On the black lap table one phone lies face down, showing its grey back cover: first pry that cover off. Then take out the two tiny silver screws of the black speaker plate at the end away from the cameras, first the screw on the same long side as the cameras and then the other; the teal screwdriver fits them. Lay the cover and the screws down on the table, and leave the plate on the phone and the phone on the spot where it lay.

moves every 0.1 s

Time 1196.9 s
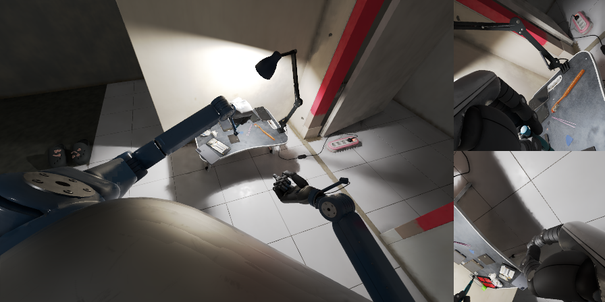C549 R556662364444493583496600506000t546611635i541656673m507557591r486554583l469553578e615649205 L517665446489588545416516449002t521443676i534421678m509419678r486439579l468440572e409629342

R531486482497502497500 L520508484512509509500
R522490488498501498500 L518511484513508508500
R510495494 L517513484514507508500
R504497498 L515515484515507508500
L513518485515506508500
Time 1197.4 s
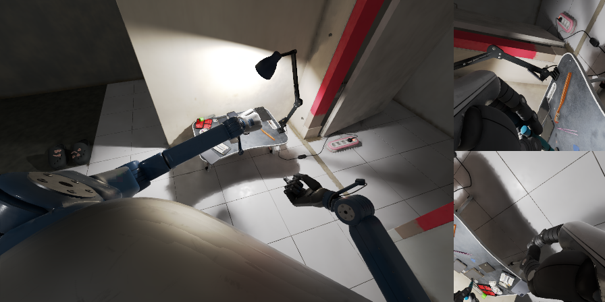C549 R564659360445497583498600503000t546611635i541656673m507557591r486554583l469553578e619646200 L526671439484571568407513465002t521443676i534421678m509419678r486439579l468440572e411635337

L512520486515505508500
L511521486516505507500
L509523487517504507500
R500499500500501500500 L508525488517504507500e511520474
L507526490517504507500
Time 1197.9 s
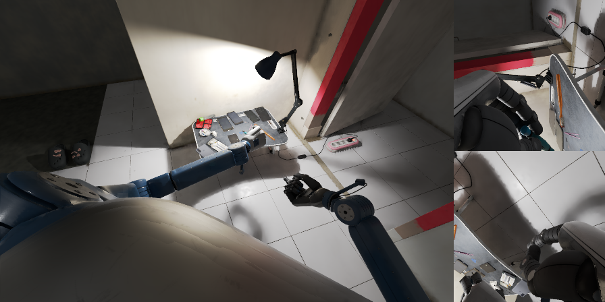C549 R570660364443497582498600503000t546611635i541656673m507557591r486554583l469553578e629647206 L534684437480546586404509473002t521443676i534421678m509419678r486439579l468440572e422647324

R500499499500500500500 L505528491517503506500
L505529492516503506500
L504529494516503507500e519517473
L503528495515503506500e514508488
R499499500 L502532496514503506500e509500504
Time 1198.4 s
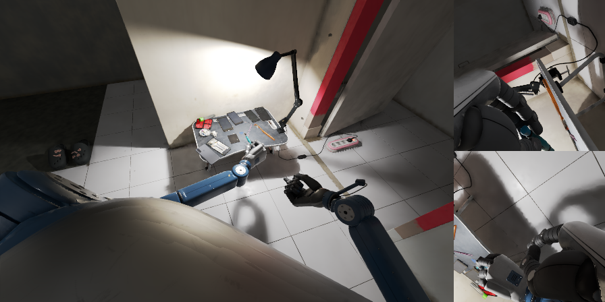C549 R570660364443497582498600503000t546611635i541656673m507557591r486554583l469553578e629647206 L537698434481517597402504480002t521443676i534421678m509419678r486439579l468440572e431656311

L502535499514503506500e511495517
L502532499511503505500e513495516
L501522500
L500513500
L499507500500500500500
